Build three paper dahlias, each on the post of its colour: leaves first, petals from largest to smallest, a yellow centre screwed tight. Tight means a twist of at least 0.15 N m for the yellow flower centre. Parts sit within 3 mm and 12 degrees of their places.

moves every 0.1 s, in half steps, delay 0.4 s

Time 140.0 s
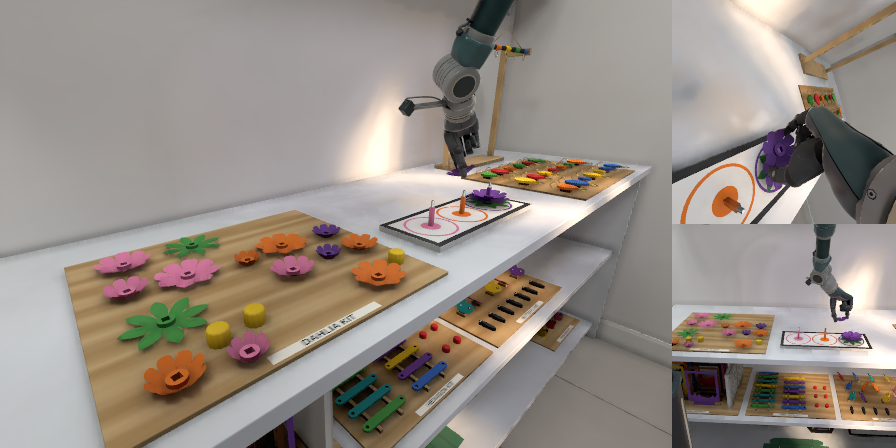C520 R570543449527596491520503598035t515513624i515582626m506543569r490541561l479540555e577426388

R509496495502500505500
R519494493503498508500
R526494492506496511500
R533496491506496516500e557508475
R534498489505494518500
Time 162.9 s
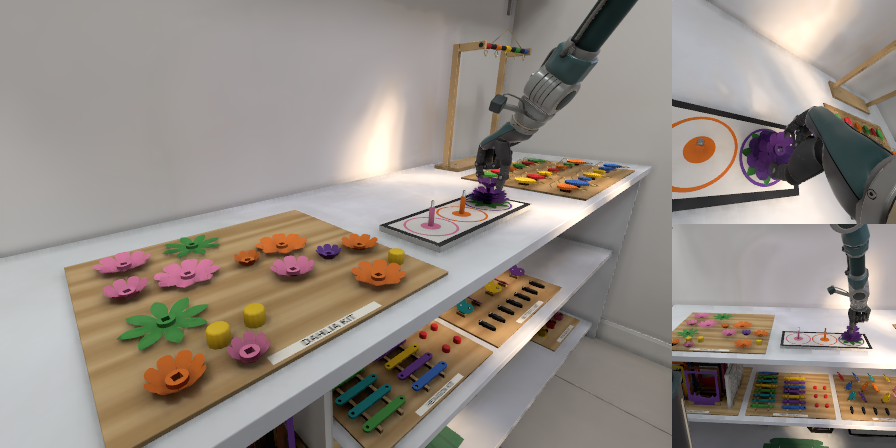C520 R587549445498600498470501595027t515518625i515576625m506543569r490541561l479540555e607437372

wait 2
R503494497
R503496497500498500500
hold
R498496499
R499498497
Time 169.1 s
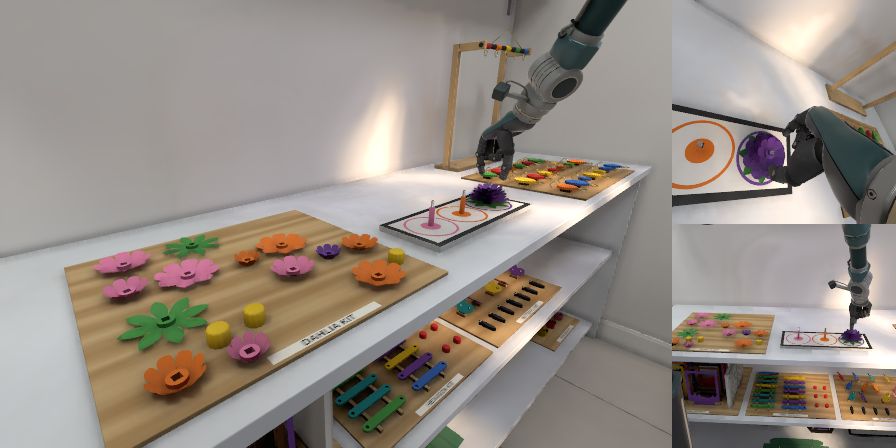C520 R587543445498600498469501595034t515513625i515580625m506543574r490540566l479539560e606431373

R493498492502502501500t501508499i501492499m500500499r500500499l500500499
R486496487t500501500i500498500m500501500r499500500l500499500
R477494483500504500500t500506499i500494499
R468496474500506500500t499498500i499502500r500500501
R459496469500506500500t500499500i500501500
R451494463500508500500
R445496456501508498500l500501500
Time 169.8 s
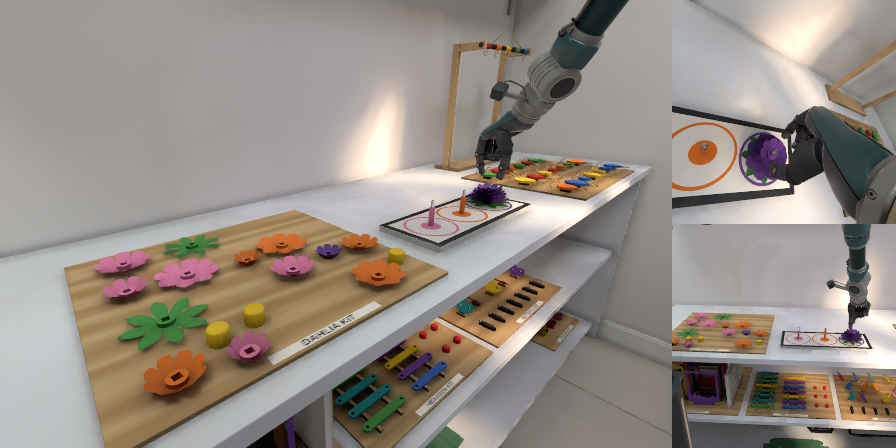C520 R585543444498600499470501595026t515518624i516575625m506543574r490540565l479539559e608431371

R436498452501510498500
R429498448500512500500
R424500444500512500500e482502520
R423502443500512500500
R419504442500512500500
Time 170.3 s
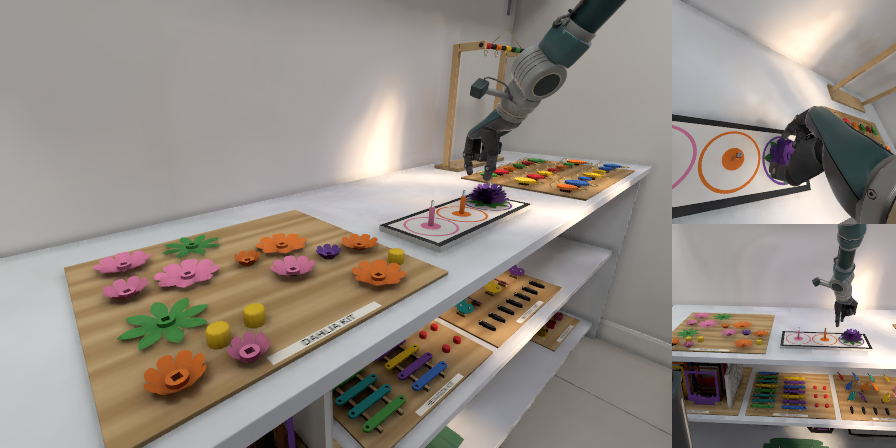C520 R572542435498600499477501597028t515517624i515576625m506544574r490540566l479539560e613433366

R418502439500512500500
R421502438501512498500
R422504439499512497500
R422506440498512499500
R419506441500512500500e432524539
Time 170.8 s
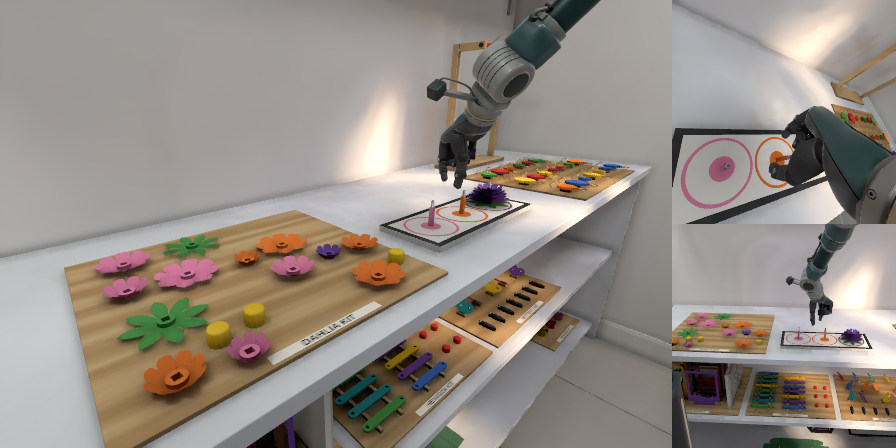C520 R554542422498600499488500599028t515517624i515576625m506544574r490540566l479539560e609434371

R421506442500512500500
R422506440500512500500
R423508441501514498500
R426510440501514498500
R427514443500512500500
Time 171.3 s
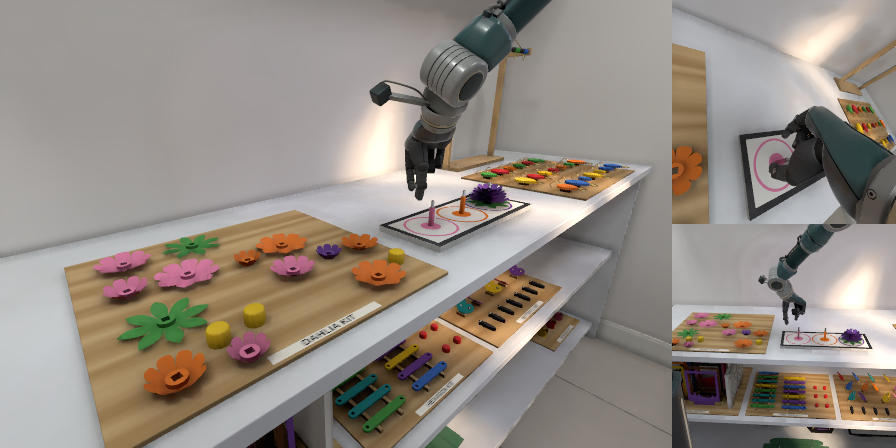C520 R530544405499600500500500600028t515517624i515576625m506544574r490540566l479539560e589439383

R430518446500510500500
R438522452498510499500
R447522456500510500500
R456522462500508500500
R462520468501506498500
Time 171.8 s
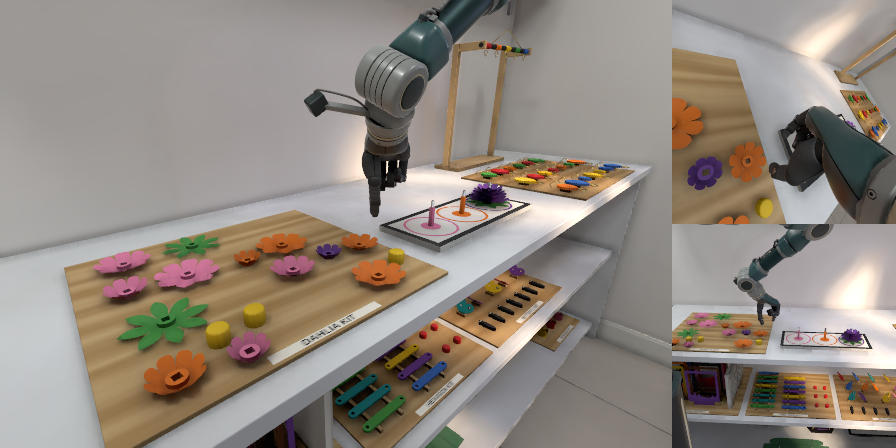C520 R512546392499600500511500599028t515517624i515576625m506544574r490540566l479539560e569446390

R468516474500506500500
R474512480500504500500
R483506488
R491502491500502500500
hold
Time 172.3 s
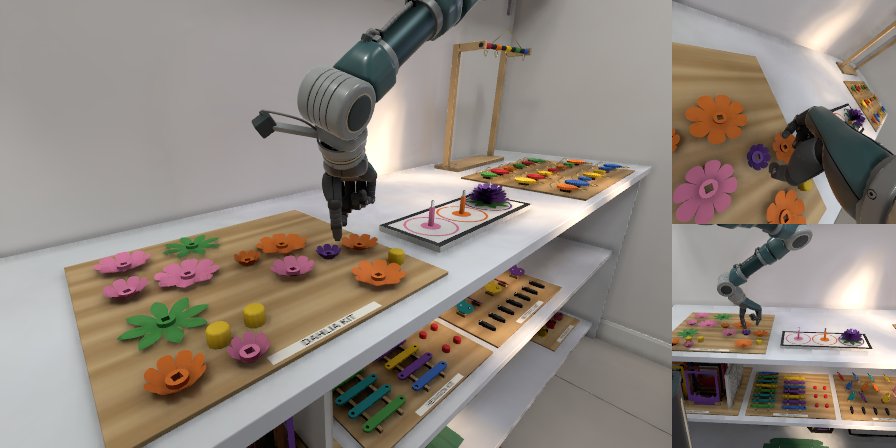C520 R498552381500600500519500598028t515517624i515576625m506544574r490540566l479539560e550455389

R500500496
hold
R501500498
hold
hold
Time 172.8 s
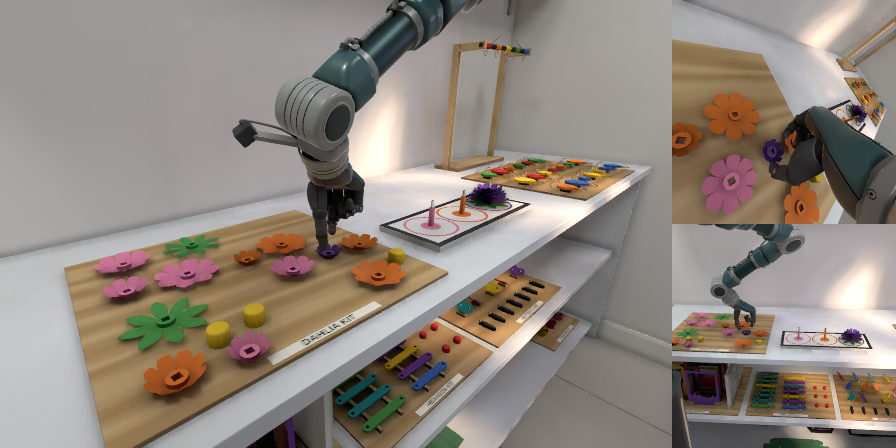C520 R493554379500600500522500598028t515517624i515576625m506544574r490540566l479539560e544458388

hold
R503500499
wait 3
R499500497
R499504497
R499508497
R499510497
R499508497502502501500
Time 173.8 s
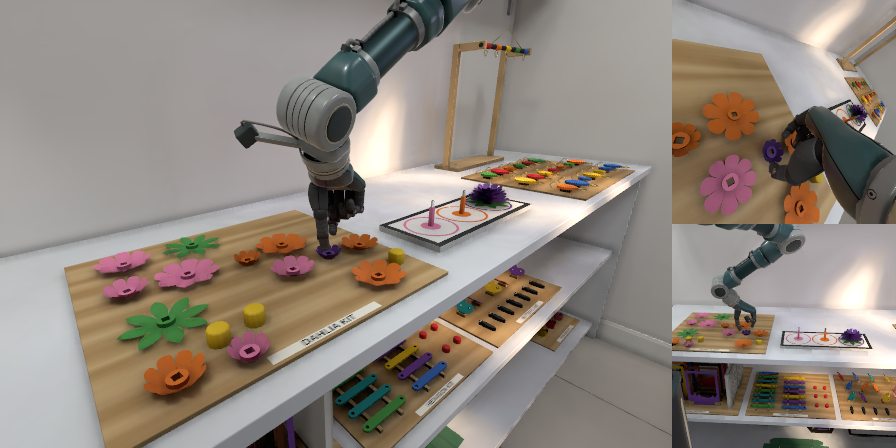C520 R494555379500600500522500598028t515517624i515576625m506544574r490540566l479539560e545458388

R499508497
R499508497
R501510498e495500498
R501510498
R502510496
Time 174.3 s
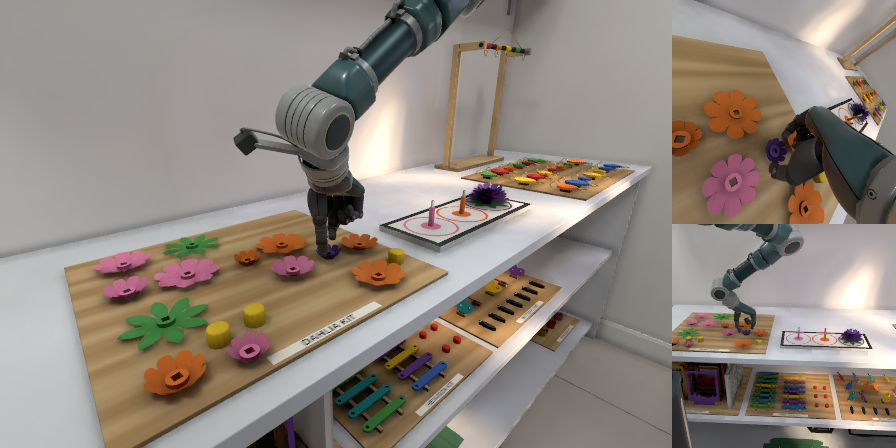C520 R493557379500600501523499597028t515517624i515576625m506544574r490540566l479539560e544460387

R502508496
hold
R501500498
R501502498
hold
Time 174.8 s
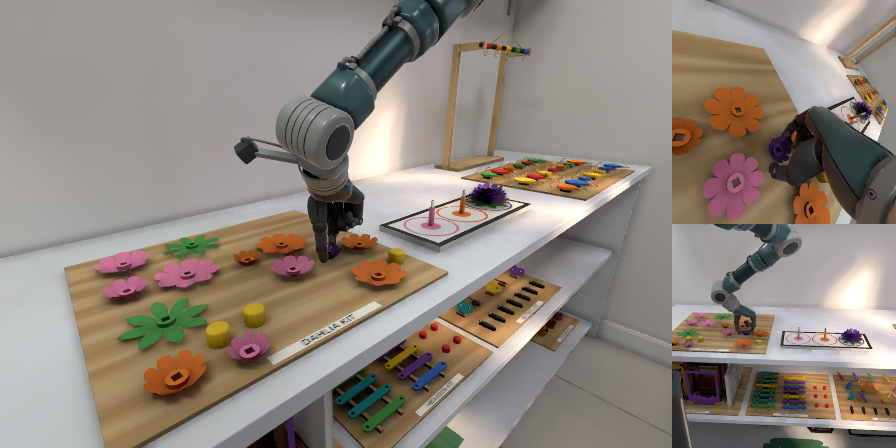C520 R493560379500600501523499597028t515517624i515576625m506544574r490540566l479539560e542461387

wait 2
Rt500505500i500496500
hold
Rt500505500
Rt500501500i499500500
Rt500502500i500497500m500500499r500500499l500500499
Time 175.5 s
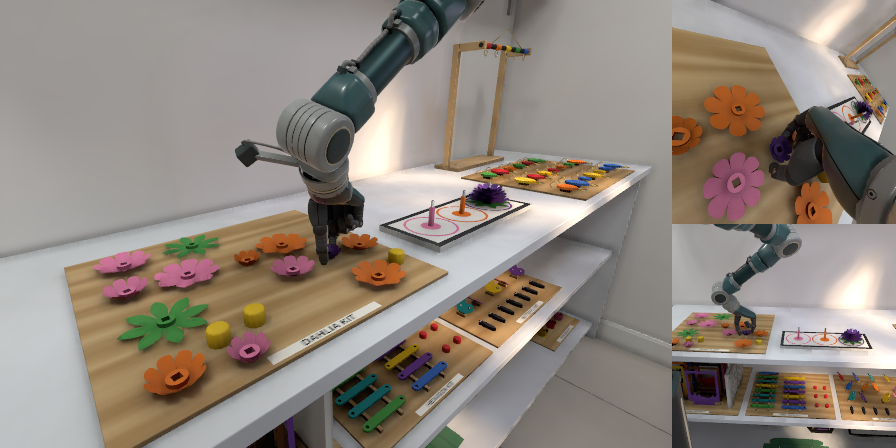C520 R493561379500600501523499597028t515517624i515576625m506544574r490540566l479539560e542461387

Rm500500497r500500497l500500498
Rt500503500l500500497
Rt500504499i500497499m500500497r500500497
Rr500501498l501500498
Ri500496499m500500498
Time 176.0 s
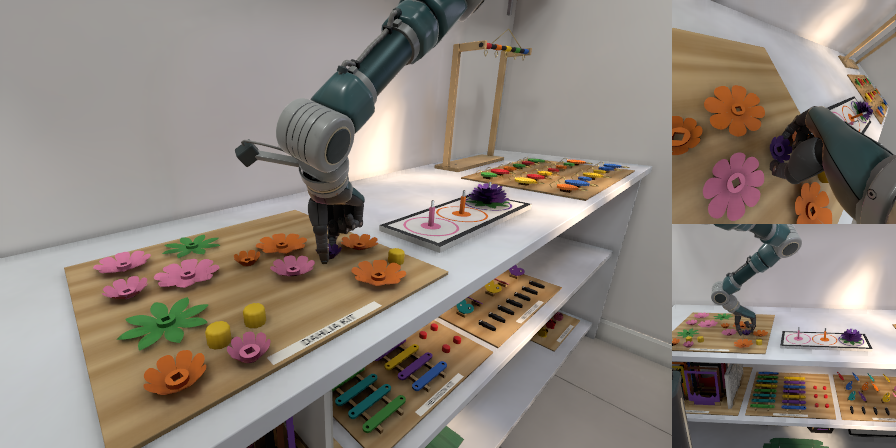C520 R493561379500600501523499597023t515521625i515574625m506544574r490540566l478539559e542461387

Ri500496500r500501499
hold
hold
hold
R499498497
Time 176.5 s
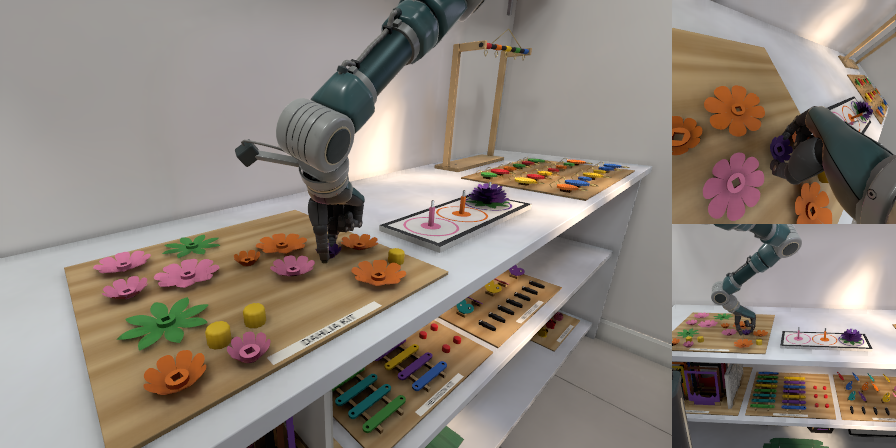C520 R493561379500600501523499597022t515522624i515573625m506544569r490541562l479539556e542461387

R499496497
R501494498
R501492498
R502484496
R502476496
R504470500
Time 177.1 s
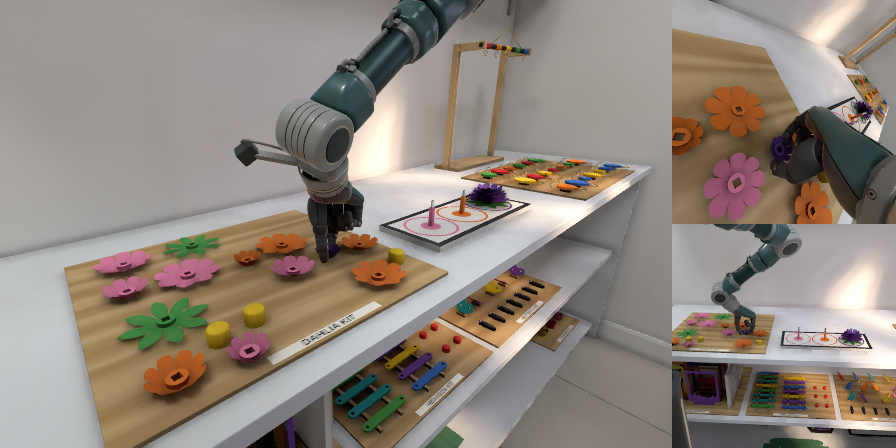C520 R493560379500600501523499597022t515522624i515573625m506544569r490541562l479539556e542461387

R508464506500498500500
R519458515
R532456521500498500500e547462512
R546458529500498500500
R554462535500496500500
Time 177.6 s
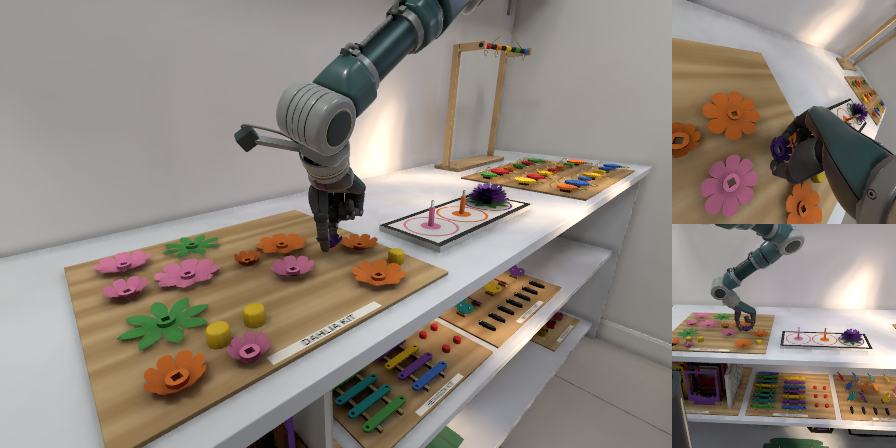C520 R494555379500600501522499597022t515522624i515573625m506544569r490541562l479539556e544459388

R563470541
R570476545500498500500
R574482549500498500500
R575486552502496501500
R575494552503496499500
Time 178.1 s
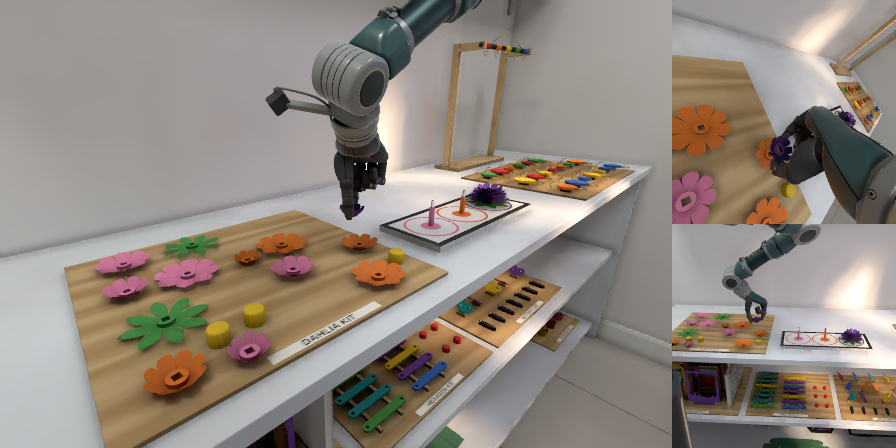C520 R505544387500600500520500598022t515522624i515573625m506544569r490541562l479539556e559449390

R575498552
R575498552500498500500
R575498553500496500500
R573498553502496501500
R573498553502496501500t499503500
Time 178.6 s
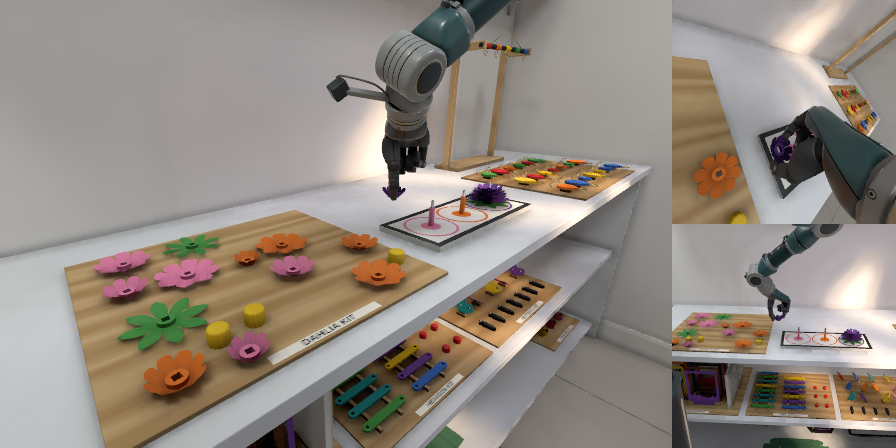C520 R525541401500600501517499599022t515522624i515573625m506544569r490541562l479539556e582442386

R574500551
R574500551500498500500e542488471
R574500549500496500500
R574498549
R574498551503498499500
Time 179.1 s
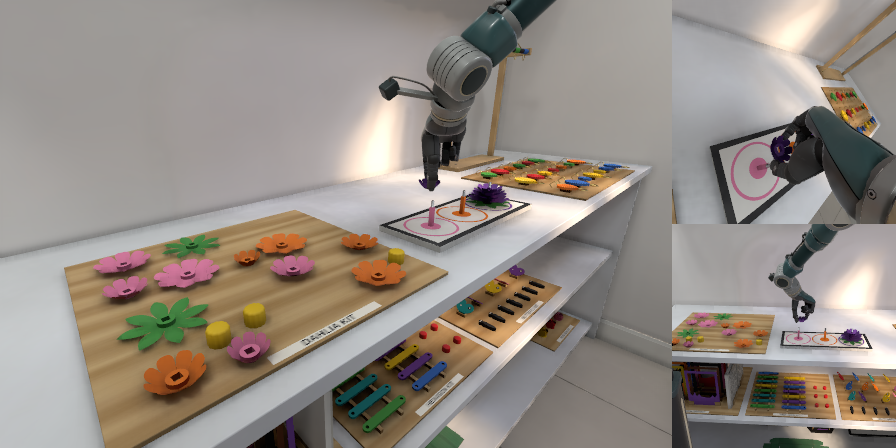C520 R547541417500600501514499599022t514521624i515572625m506544569r490541562l479539556e601435377

R572498550503496499500
R566498547
R562498543500498500500
R555500538500498500500
R549502533502498501500
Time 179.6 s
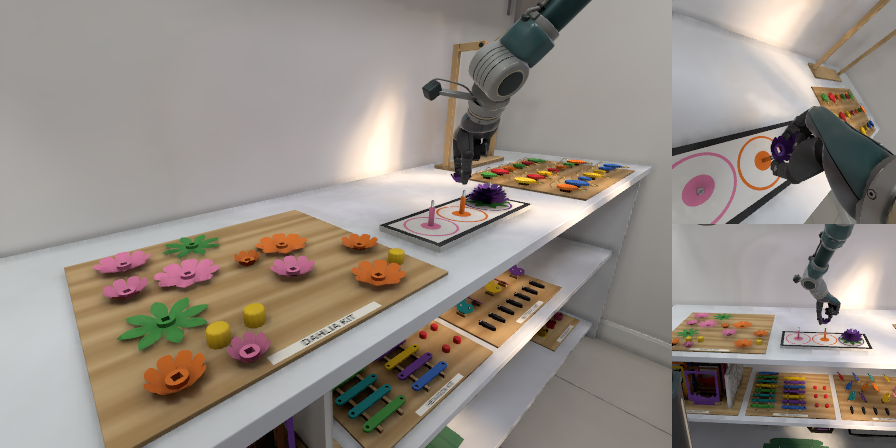C520 R565542430500600501511499599022t514521624i515572625m506544569r490541562l479539556e607432372

R543506526502498501500
R536506523
R528506517
R521504512501498498500
R515502507
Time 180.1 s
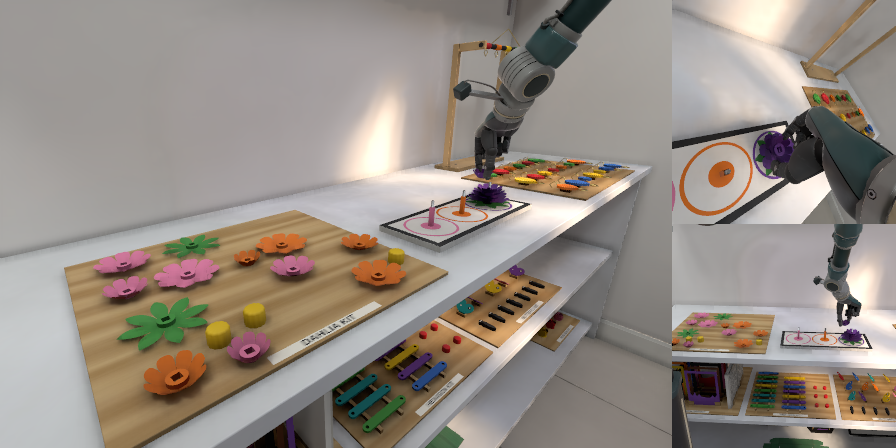C520 R582542441500600501508499600022t514521624i515572625m506544569r490541562l479539556e609431370

R509502504
hold
hold
hold
hold
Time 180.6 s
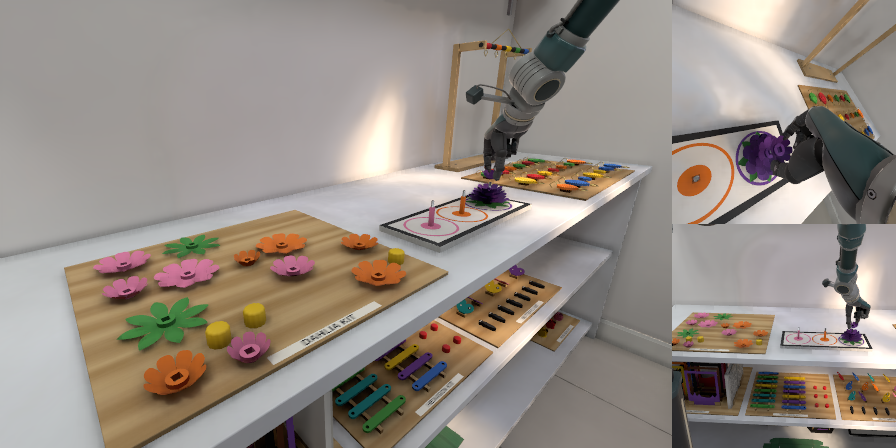C520 R587544445500600502507498600022t514521624i515572625m506544569r490541562l479539556e608432371

hold
R497496497
hold
R499498497
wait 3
R498500499498504499500t501503500
R496502500497506497500
R496504500496506494500
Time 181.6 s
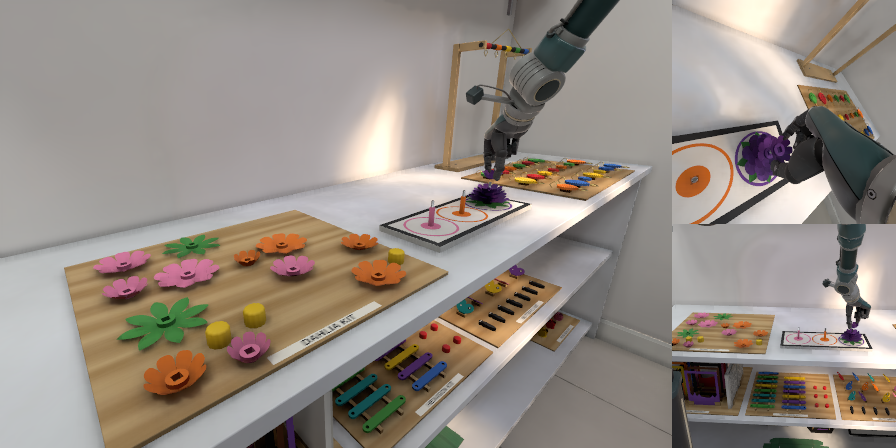C520 R587544445500600502507498600022t514521624i515572625m506544569r490541562l479539556e608432371

R496504498
R499506497
R500508496
R500508496
R499508497
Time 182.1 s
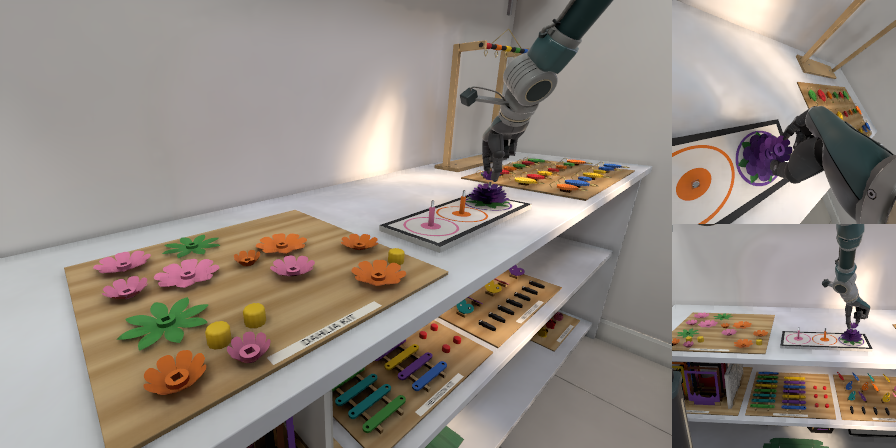C520 R586545445503600499511500599022t515521625i515572625m506544569r490541562l479539556e606432373

R501508498
R501508498
R499506497
R499504497
R499502497
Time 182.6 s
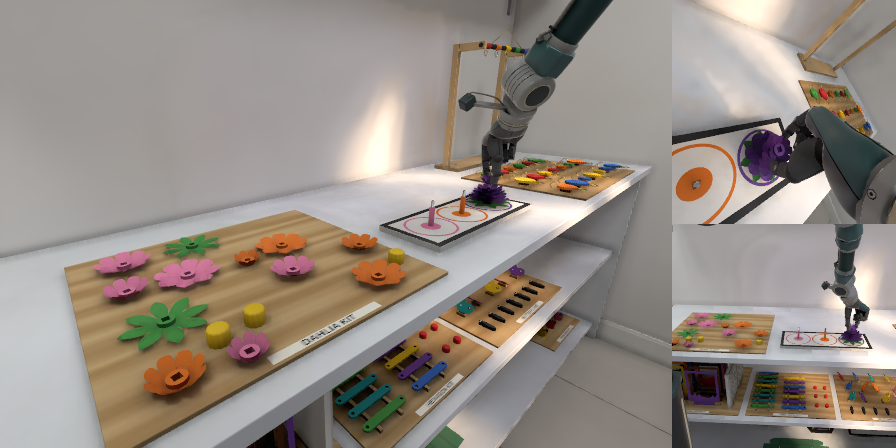C520 R586547445503600499511500599022t515521625i515572625m506544569r490541562l479539556e604433374

hold
hold
hold
hold
R502498496501496503500
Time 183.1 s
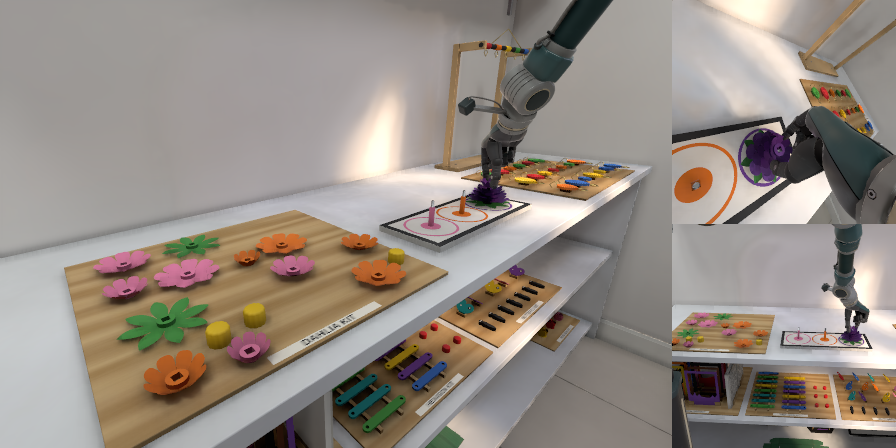C520 R586549445503600499511500599022t515521625i515572625m506544569r490541562l479539556e603434375

R502500495500496504500
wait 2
R499502497
R499504497
R499504497
R501498498
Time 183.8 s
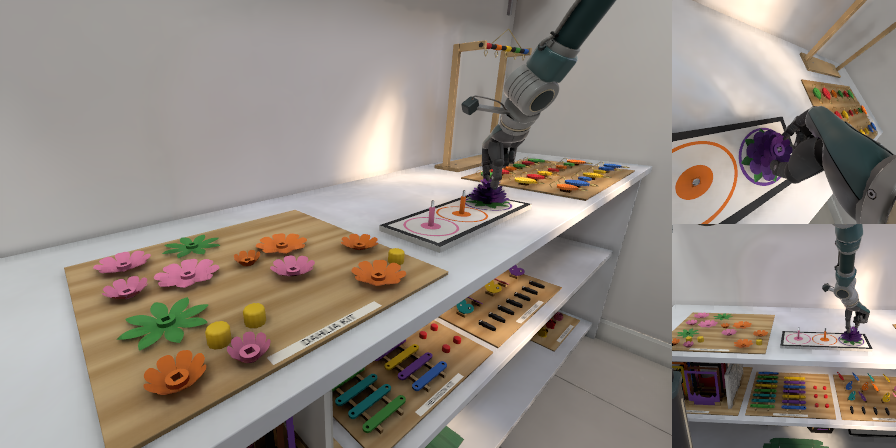C520 R587549445501600499509500600022t515521625i515572625m506544569r490541562l479539556e604434375

hold
Rt500505499i500497500
R499498497
hold
hold
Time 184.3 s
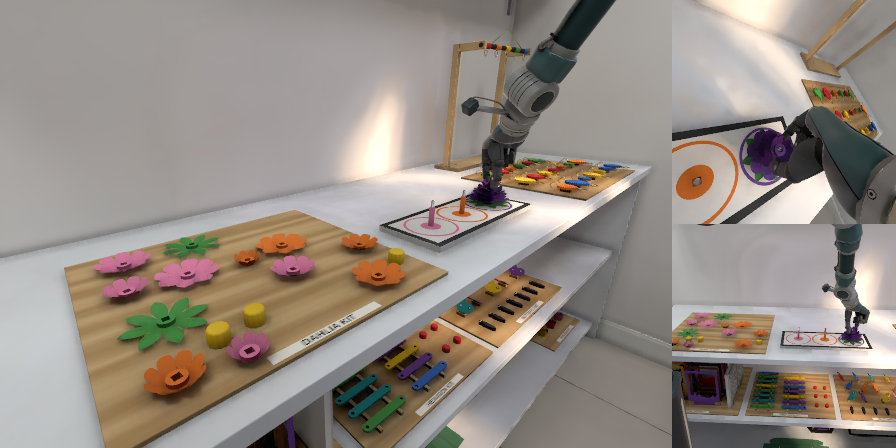C520 R587549445501600499509501600021t515522625i515572625m506544569r490541562l479539556e604434375

R499498497500496500500
R499498497500492500500
hold
R499498497
hold
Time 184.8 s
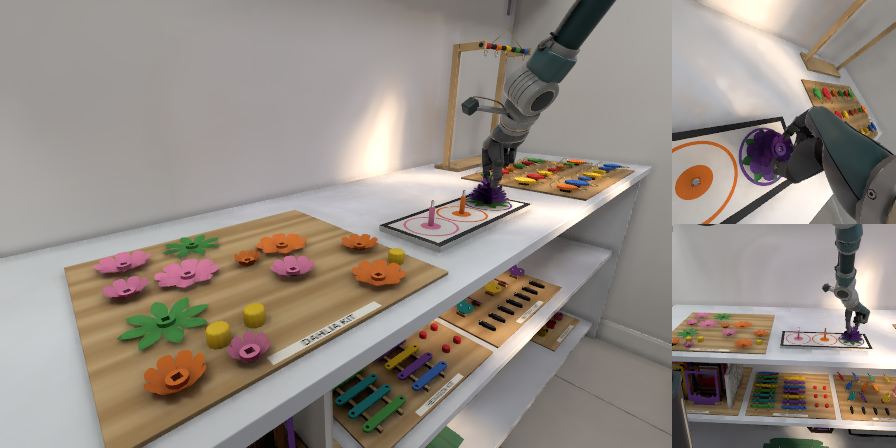C520 R587549445501600499509501600020t515523624i515572625m506544569r490541562l479539556e604434375

hold
Rt500501500i500498500
Rt500499500i500499500
Ri500501500
Rt500498500i500502500
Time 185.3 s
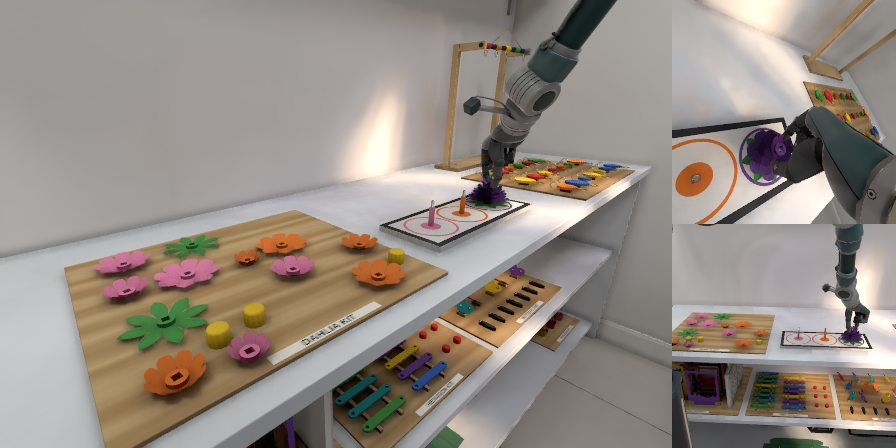C520 R586549445501600499506501600020t515523624i515572625m506544569r490541562l479539556e604434375

Rt500498500i500503500
Rt500497500i500504500
Rt500495500i500506500m500500502r500500502l500500501
R500498500i500506500m500500503l500500502
Ri500502500m500500504r500499503
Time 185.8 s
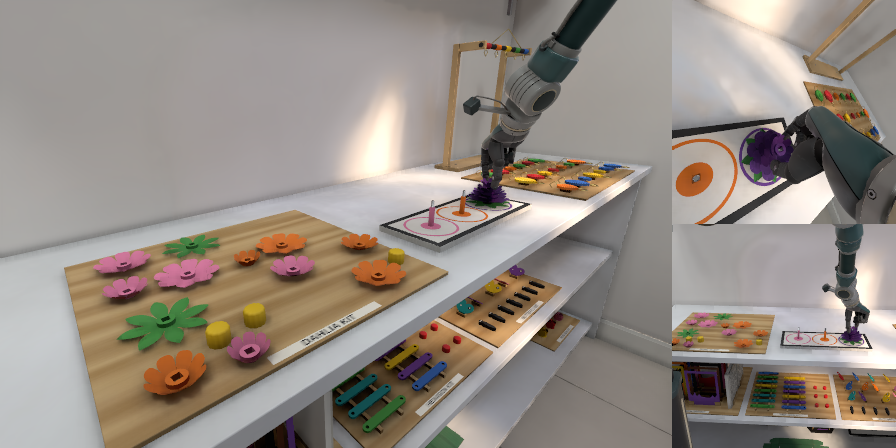C520 R586549445501600499506501600022t514521624i515573626m506544569r490541562l479539556e604434375

R499498497t501499500r500500502l500500502
Ri500498500m500500502r500500502
Rr500500501l500500501
Ri500499500
hold
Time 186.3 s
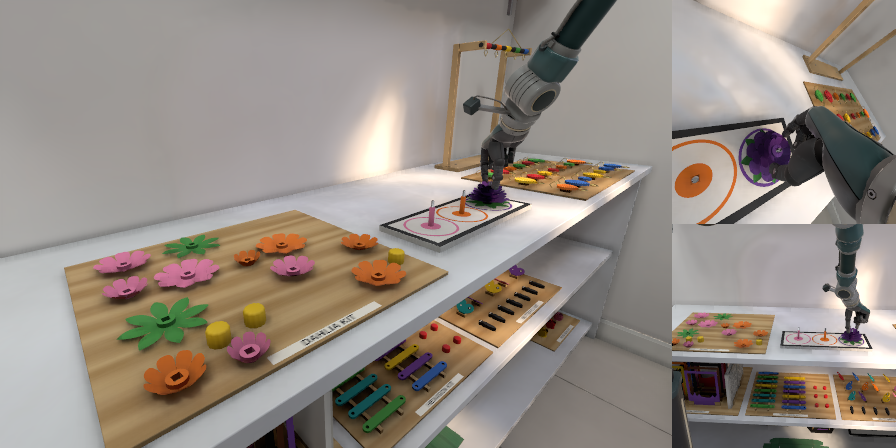C520 R586549445501600499506501600030t514516624i515579626m506544573r490541564l479539558e604434375

hold
R499492497
R499486497
R500478496
R498474495
R492476488500498500500
R481482478500496500500
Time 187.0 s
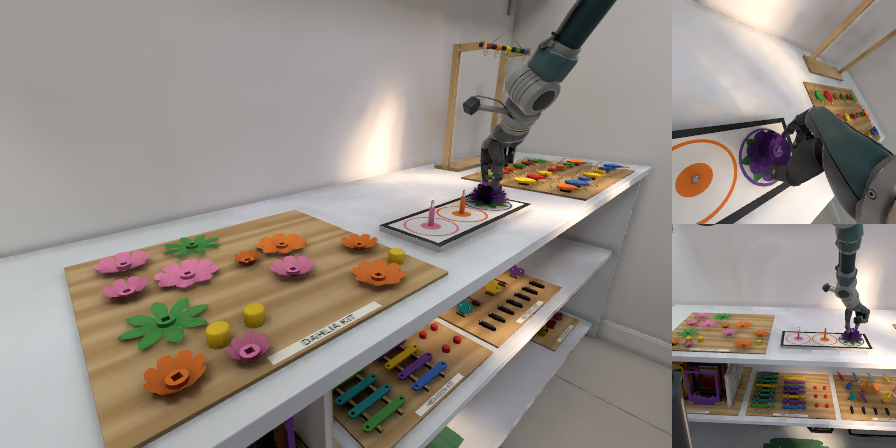C520 R586548445501600499506501600029t515516624i515577626m506544574r490541566l479539559e604433374

R466486458502494501500
R450490440502494501500
R442494430500492500500
R437498430500490500500
R437500430500492500500
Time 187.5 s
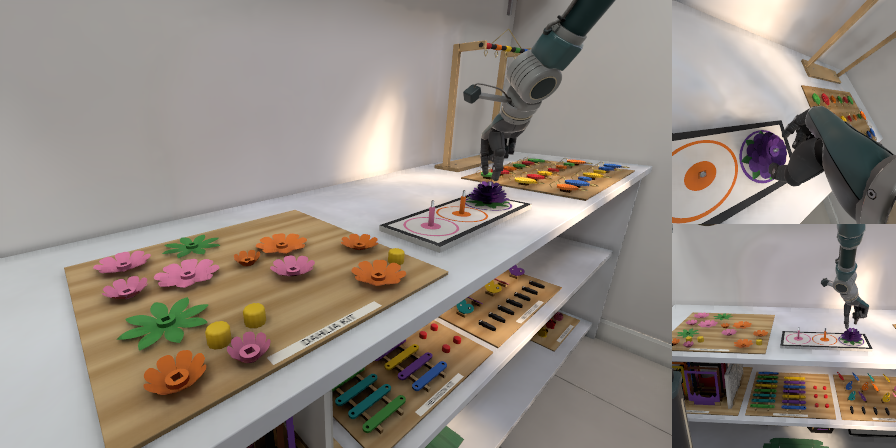C520 R585543443501600499504501600029t515516624i515577626m506544574r490541566l479539559e608431371

R437500430499492502500
R437502430499492502500
R437504430500490500500
R435506429500490500500
R435504429499492502500
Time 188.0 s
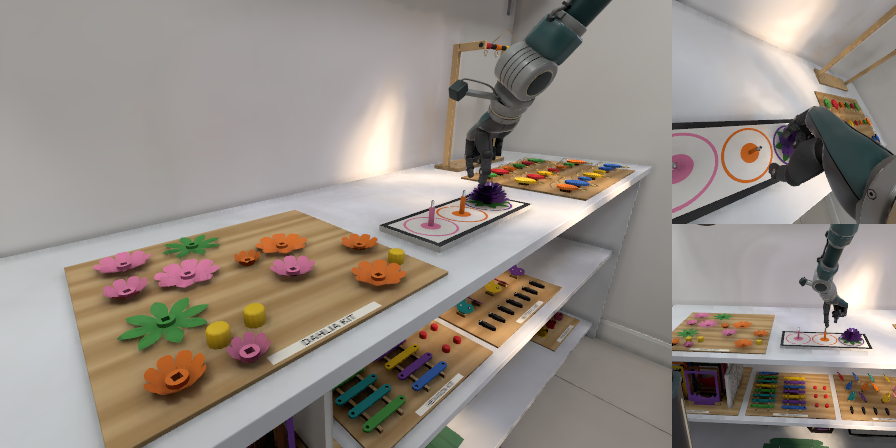C520 R569542426501600501497499600029t515516624i515577626m506544574r490541566l479539559e611429368

R437502430497492501500
R440504429498492499500
R442504430500490500500
R441506432500492500500
R441512432500492500500
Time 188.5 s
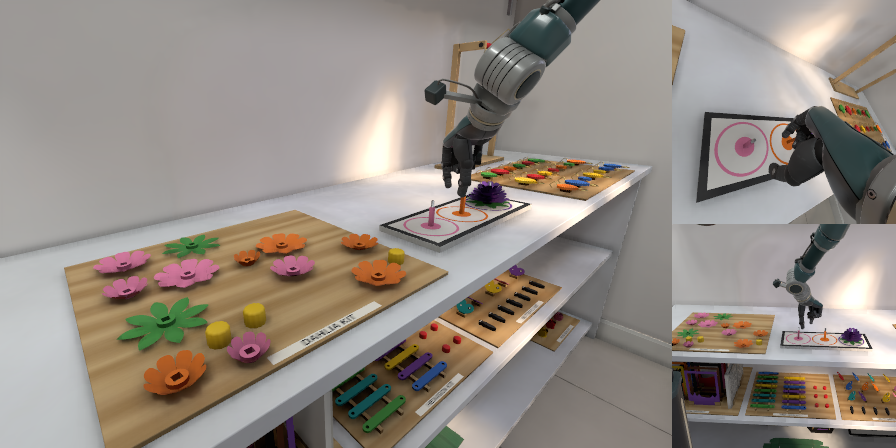C520 R551543406500600500489500599029t515516624i515577626m506544574r490541566l479539559e606432372

R442518434500492500500
R448522439500492500500
R454526446499492502500e439534528
R460524453499494502500
R464520462500496500500
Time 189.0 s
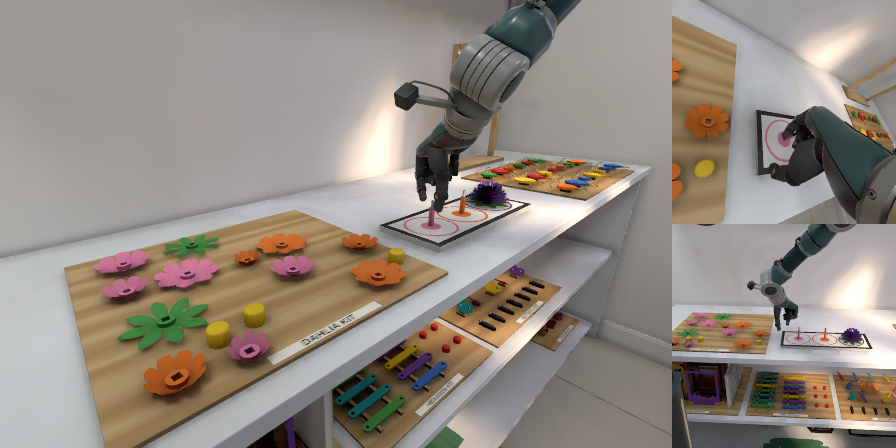C520 R535545388500600500481500598029t515516624i515577626m506544574r490541566l479539559e595440380

R474518466500496500500
R481514474500496500500
R486508483
R492504488
R498502495
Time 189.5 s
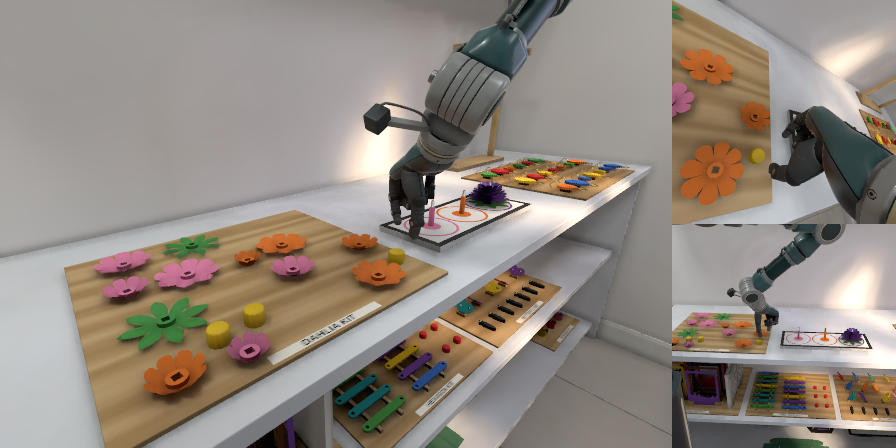C520 R523551376500600500475500597029t515516624i515577626m506544574r490541566l479539559e580449386

hold
hold
hold
hold
Rt500503500i500497500
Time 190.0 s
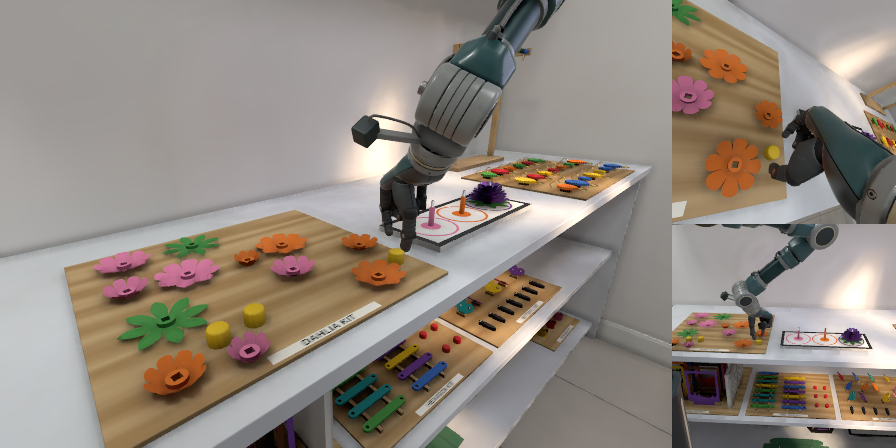C520 R521553373500600500474500597029t515516624i515577626m506544574r490541566l479539559e577451387

R500502496i500496500
R500506496t500514498i501486498m500500498r500500498l500500499
R502508496t500503500i500497500m500500501r500499500l500500501
R501508498t501510498i501489498m500500499r500500499l500500499
R502508496t500496501i500504501m500500501r500500501l500500501
R502508496m500500501
R502508496i499506501
R501510498
